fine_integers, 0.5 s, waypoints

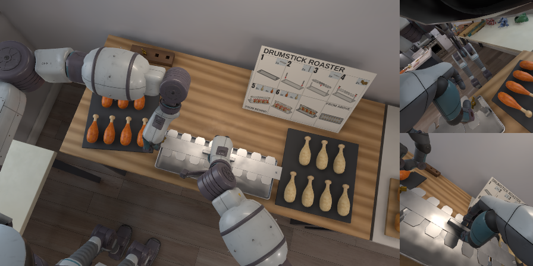R 573 -293 178, 4 -3 -100, 99 13 3, 10, tips 22 43 152, 33 73 154, 11 73 154. L 541 -79 220, 0 0 -100, 100 -7 0, 19, tips 24 -31 134, 25 -86 135, 9 -54 93. Base. Camera 345 -316 1216, 26 11 -96, 40 -92 0
57307,-29292,17831,20381,23243,-28,1050,2157,4259,15211,3342,7350,15415,1061,7348,15438,54086,-7889,21967,22979,21412,-43,1926,2426,-3064,13375,2519,-8633,13487,855,-5429,9293,0,0,0

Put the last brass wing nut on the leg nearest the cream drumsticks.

57335,-29366,22720,20374,23240,-23,2722,2128,3340,15325,3341,8062,15414,960,8210,15385,54105,-7934,21929,22981,21412,-42,1910,2434,-3073,13375,2493,-8637,13478,856,-5482,9244,0,-3,0
